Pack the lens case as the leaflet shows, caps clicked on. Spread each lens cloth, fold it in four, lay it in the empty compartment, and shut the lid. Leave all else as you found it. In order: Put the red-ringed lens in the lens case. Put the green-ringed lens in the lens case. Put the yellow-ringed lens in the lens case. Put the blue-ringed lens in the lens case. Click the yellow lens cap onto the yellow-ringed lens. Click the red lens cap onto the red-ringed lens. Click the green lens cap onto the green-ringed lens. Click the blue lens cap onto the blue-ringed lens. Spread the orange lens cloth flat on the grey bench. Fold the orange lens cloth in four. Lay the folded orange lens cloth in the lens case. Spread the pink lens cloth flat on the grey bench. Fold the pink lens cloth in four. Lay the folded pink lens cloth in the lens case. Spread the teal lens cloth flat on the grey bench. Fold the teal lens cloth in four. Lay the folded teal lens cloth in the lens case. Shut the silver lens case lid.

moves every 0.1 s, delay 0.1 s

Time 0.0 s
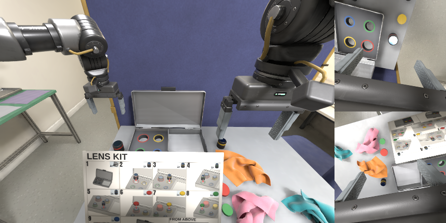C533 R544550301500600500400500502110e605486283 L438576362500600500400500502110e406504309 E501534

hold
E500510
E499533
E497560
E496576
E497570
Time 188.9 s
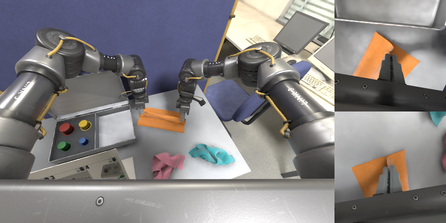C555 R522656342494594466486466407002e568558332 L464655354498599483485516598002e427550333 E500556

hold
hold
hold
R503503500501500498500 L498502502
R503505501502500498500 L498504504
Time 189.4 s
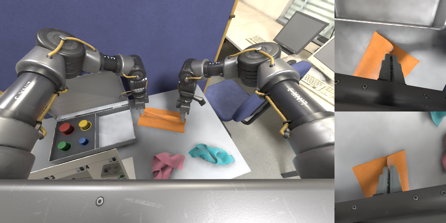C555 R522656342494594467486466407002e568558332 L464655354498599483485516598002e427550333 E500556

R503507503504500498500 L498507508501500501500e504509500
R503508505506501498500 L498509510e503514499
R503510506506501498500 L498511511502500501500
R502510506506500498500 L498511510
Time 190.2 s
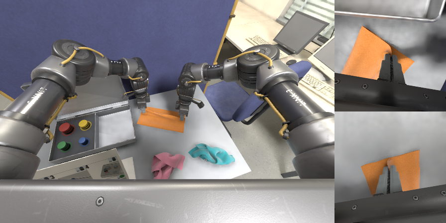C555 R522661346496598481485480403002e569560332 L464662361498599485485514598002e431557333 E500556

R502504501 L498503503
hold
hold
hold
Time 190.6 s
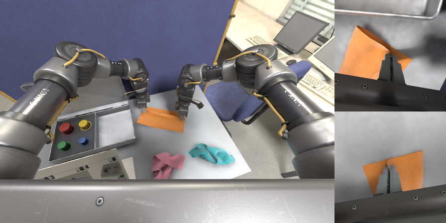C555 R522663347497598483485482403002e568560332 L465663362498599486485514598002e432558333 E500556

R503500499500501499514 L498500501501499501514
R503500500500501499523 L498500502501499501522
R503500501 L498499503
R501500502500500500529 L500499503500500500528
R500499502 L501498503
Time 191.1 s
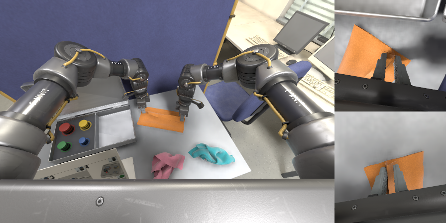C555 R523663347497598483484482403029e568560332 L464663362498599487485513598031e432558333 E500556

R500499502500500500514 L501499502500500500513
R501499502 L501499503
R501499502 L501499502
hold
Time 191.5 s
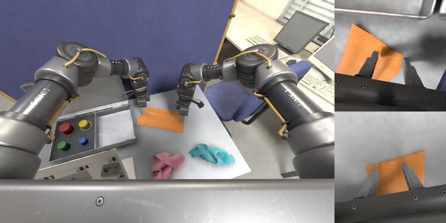C555 R523662348497598483484482403050e568560332 L464662364498599487485513598050e433558333 E500556

hold
hold
R498500500502500500500 L501500498502502500500
R497500500504500499505 L502499496504504500500
R495500499507500499500 L504499492506506499500
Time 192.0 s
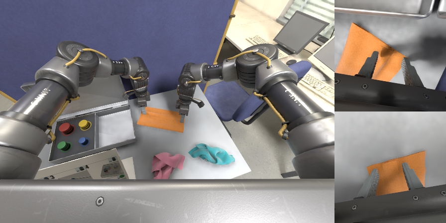C555 R522662348497599484484484403050e568559332 L464662363498599488486511598050e432557333 E500556

R494500499509500498500 L505498490508507498500
R494501500510500498500 L505499490510507498500
R493502501510500498503 L507499492510508498500
R494504502510500499500 L508503494510508498500
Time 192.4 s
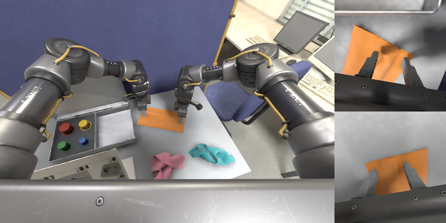C555 R520662349500600496484496401058e567559332 L466662360499600500495500600050e425555333 E500556

R495505503509500499500 L509505497511508498500e489507498
R497504503507500499500 L506506499509506499500e491510498
R497503503505500499500 L504505500506504499500
hold
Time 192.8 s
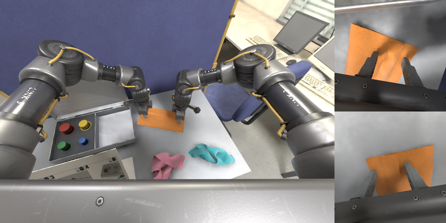C555 R519664350501600506484506402058e566560332 L469663359501599512504488599050e422557333 E500556

R499501501501500500504 L501501500
R500500500
hold
hold
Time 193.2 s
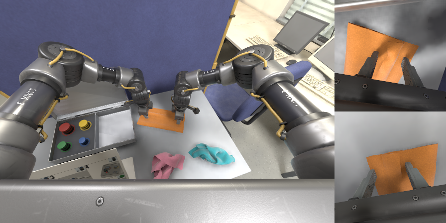C555 R518664350502600508484508402062e566560332 L470664359502599514506486599050e422558332 E500556

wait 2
R500500501 L500500501
R501500502500500500503 L500500503
R501500503500500500503 L501500505
R501500504500500500503 L501499506
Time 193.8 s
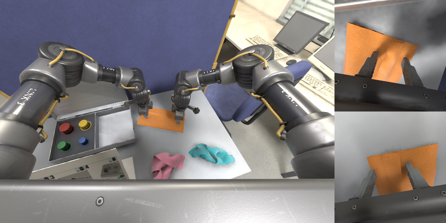C555 R518664350502600508484508402065e566560332 L470664360502599514506486599050e423558333 E500556

R500500505500500500494 L502499506
R500500506 L501499506
R501499505 L501499506
R501498505 L501498506
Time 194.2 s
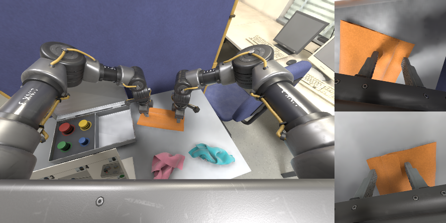C555 R518664352502600508484508402059e565560332 L470664362502599514506486599050e424558333 E500556

R501496505 L501496506
R501496505 L501495505
R501496505 L501495504
R501496505 L501495504
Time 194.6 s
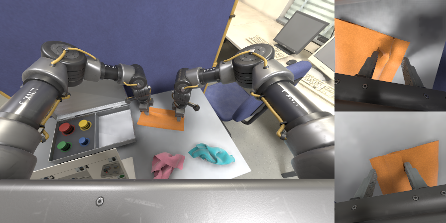C555 R519663354502600508484508402059e565559332 L470662364502599514506486599050e424557333 E500556

L500496504
R500498502 L500497503
hold
hold
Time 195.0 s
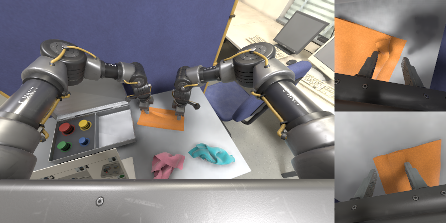C555 R519662355502600508484508402059e565559332 L471661365502599513506486599050e425556333 E500556

hold
L500501500
L500503500
L501504499
L501505499
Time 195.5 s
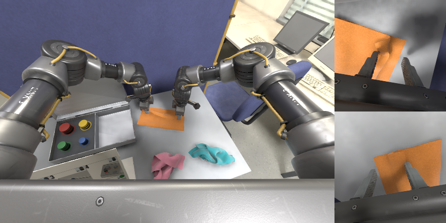C555 R519662356502600508484508402059e565559332 L471662365502599514506486599050e425557333 E500556

L501504501
L501504503
L502502504
L502501505
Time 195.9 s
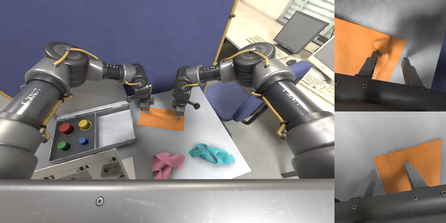C555 R519662356502600508484508402059e565559332 L471663366502599514506486599050e426558333 E500556

L502500506
R500499500 L502499507
L502499506
L501498505
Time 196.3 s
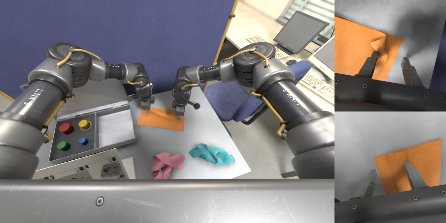C555 R519662356502600508484508402059e565559332 L472663369502599513506486599050e428559333 E500556

L501499504
L501499503
L501500502
hold
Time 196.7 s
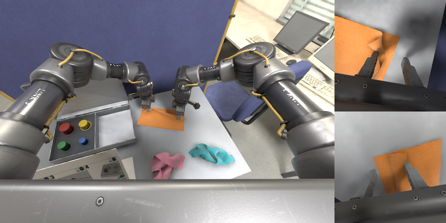C555 R519662356502600508484508402059e565558332 L472663370502599514506486599050e429559333 E500556

L500500500
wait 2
L500500500501500500497
L500500501
L500500501500500500495
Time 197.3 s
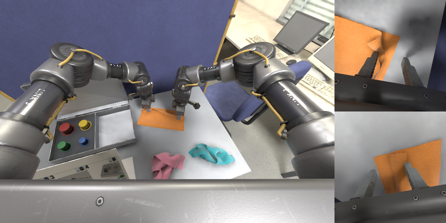C555 R519662356502600508484508402059e565558332 L472663370502599514506486599047e429559333 E500556

L499500502
L500500503500500500494
L500500504
L500501504500500500494
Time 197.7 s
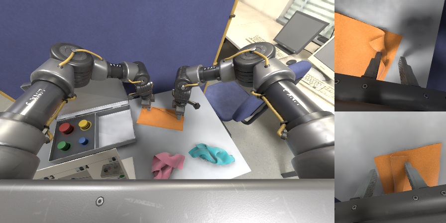C555 R519662356502600508484508402059e565558332 L472663371502599514506486599037e429559333 E500556

L500501503
L500501504500500500496
L500500504
L499500503
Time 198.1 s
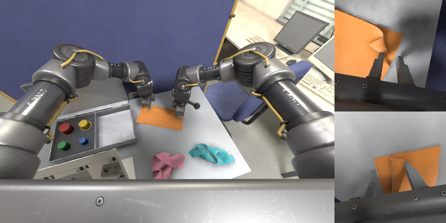C555 R519662356502600508484508402059e565559332 L472663373502599514506486599027e430559333 E500556

L499500502
hold
hold
L500500500500500500503
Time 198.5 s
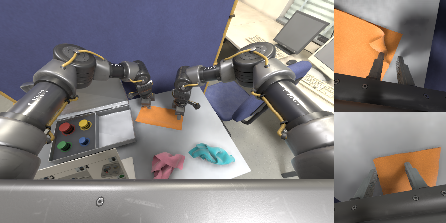C555 R519662356502600508484508402059e565559332 L472663373502599514506486599027e430559333 E500556

hold
hold
L500500500500500501495
hold
L500500500500500500500
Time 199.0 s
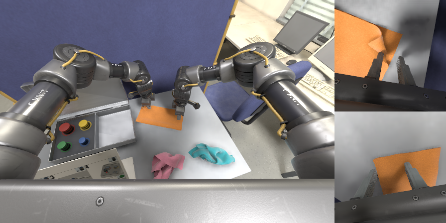C555 R519662356502600508484508402059e565558332 L472663374502599514506486599030e431559333 E500556

L500500500500500500505
hold
hold
L500498499
L500495499
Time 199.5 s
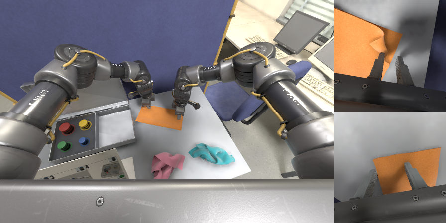C555 R519662356502600508484508402059e565559332 L472663374502599514506486599025e431560333 E500556

L500492499500500500505
L499490499500500500508
L499489498
L499490497
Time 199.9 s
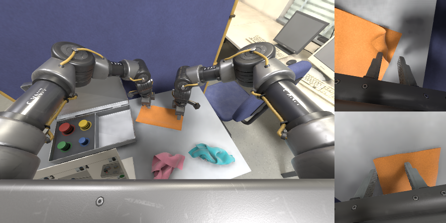C555 R519662356502600508484508402059e565558332 L472660373501599514506486599033e429557333 E500556

L499492498
L499495498
L499497499
L499499500500500500505
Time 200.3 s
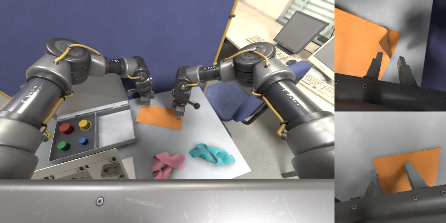C555 R519662356502600508484508402059e565559332 L472658372501599514506486599033e428555333 E500556

hold
L500500500
L500500499500500500497
hold
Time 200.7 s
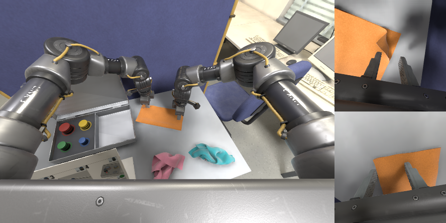C555 R519662356502600508484508402059e565558332 L471658372502599514506486599038e428555333 E500556

hold
hold
R499497499500497500500 L500500498501499499500e498495500
R499493499500493500500 L500500495501498499493e497495500
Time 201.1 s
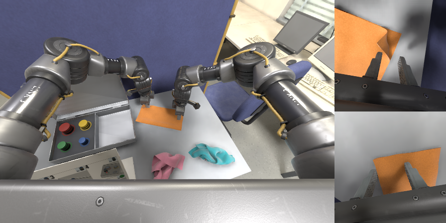C555 R519662356502600508485508401059e565558332 L471658372502599514505486599035e428555333 E500556

R498489498499490499500 L499499492502497499500e491498499
R497487497498488499500 L498500489502496499495
R495486496498486499500e495485501 L498501488503495499500
R495486497498485500500e496483501 L499500488503495498496
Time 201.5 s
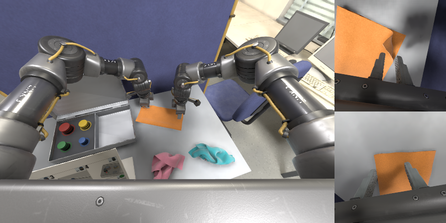C555 R518657355501600507500507400059e565554333 L471658368502598517500483598023e424554333 E500556

R496488497498484500500 L499500488503495498500
R497491497499484499500 L499500487502495498495
R497494497499484499500 L499500487502495499500
R497496497499484500500 L498500488503495499496
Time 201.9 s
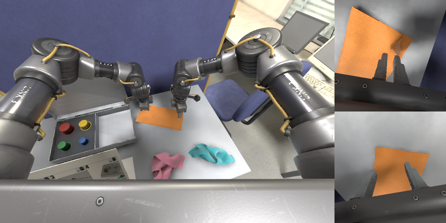C555 R516653354501600505522505403059e563549333 L470658364503598521493479598014e420555332 E500556

R497498497499484500500 L498502490503495499500
R497498497499484500500 L497503491503495498500
R497498498499484499500 L496505493503494498500
R498497498500484499500 L494507494503493497497
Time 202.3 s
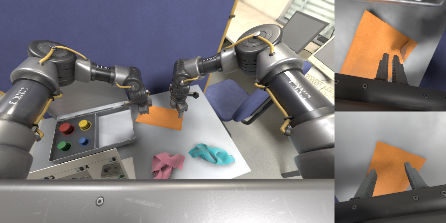C555 R515653353500600504542503409059e562547333 L469659360504597525486475596009e417557332 E500556

R497497498500484500500 L494508496504492497500
R497497498499484500500 L493508498504492497495
R497498497499484500500 L494506502503494498500
R498498497499484500500 L494505505
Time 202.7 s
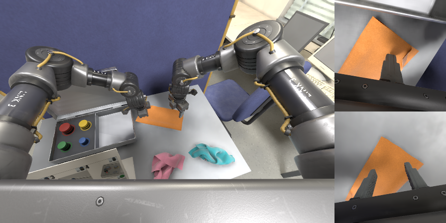C555 R514652352500600503559502419059e561546333 L467662359505595530476472593000e414560331 E500556

R498498497500484500500 L495503508
R498497498500484500500e494492499 L496502510
R498497498499484500500 L496500512
R498497498499484499500 L496500512
